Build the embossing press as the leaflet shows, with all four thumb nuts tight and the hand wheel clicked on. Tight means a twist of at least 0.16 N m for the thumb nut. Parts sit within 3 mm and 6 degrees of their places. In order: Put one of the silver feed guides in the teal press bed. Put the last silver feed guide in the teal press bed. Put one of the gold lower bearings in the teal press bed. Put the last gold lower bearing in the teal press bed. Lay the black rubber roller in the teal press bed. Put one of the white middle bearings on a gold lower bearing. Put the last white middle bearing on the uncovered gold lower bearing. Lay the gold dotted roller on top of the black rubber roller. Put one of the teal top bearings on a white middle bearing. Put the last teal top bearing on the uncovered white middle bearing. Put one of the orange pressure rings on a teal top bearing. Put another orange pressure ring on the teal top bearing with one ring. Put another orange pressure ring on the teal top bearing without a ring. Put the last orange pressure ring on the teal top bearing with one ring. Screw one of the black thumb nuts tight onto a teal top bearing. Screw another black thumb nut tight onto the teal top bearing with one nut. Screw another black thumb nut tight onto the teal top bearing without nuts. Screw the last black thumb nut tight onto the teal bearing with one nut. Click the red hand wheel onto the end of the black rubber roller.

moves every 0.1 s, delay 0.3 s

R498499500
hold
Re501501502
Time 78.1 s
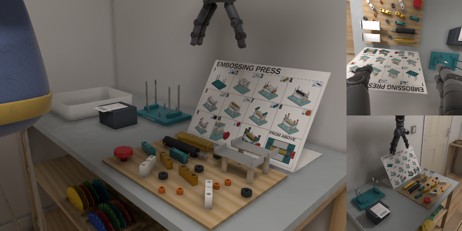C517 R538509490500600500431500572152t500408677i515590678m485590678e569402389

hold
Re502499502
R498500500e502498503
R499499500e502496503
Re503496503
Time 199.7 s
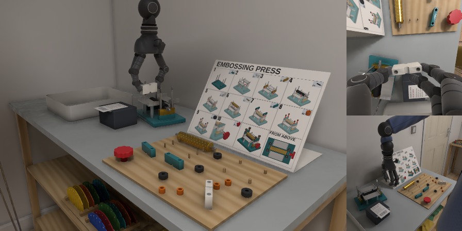C517 R480548523498600500417499444050t500462676i515547679m485523675e518423428

R497487552500506500500e482488547
R496489552501506499500e480481547
R496488552501505499500e479489544
R496491551501506500500e477501542
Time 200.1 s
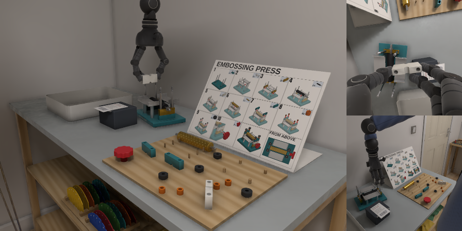C517 R479543546498600499412498453050t500462676i515547679m485523675e511420448

R497493552501507500500
R497504544501507499500
R496519531501507499500
R498519518501506499500
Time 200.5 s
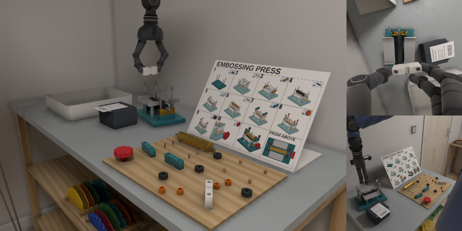C517 R478540566497600500408497461050t500462676i515547679m485523675e500416467

R499509506
hold
hold
hold
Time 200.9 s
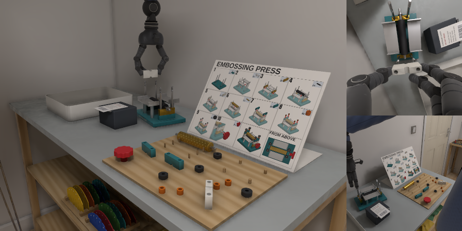C517 R477547576497600500405498468050t500462676i515547679m485523675e494422475

R498500500
R499502498499500500500
R500503496498501499500
R500503496
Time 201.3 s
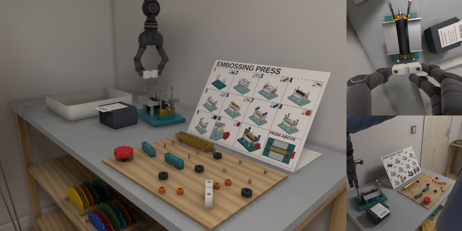C517 R477547575498600501405498468050t500462676i515547679m485523675e495423475

R499502496499500499500
R499503497
R499504499
R499504500
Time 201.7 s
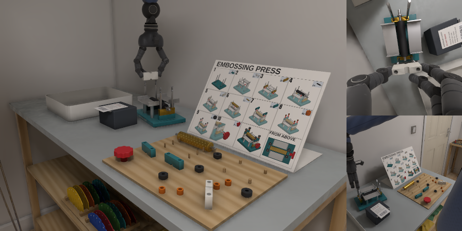C517 R477549574499600499405498469050t500462676i515547679m485523675e494423475

R499504501
R498505500
R498505500
R498504500
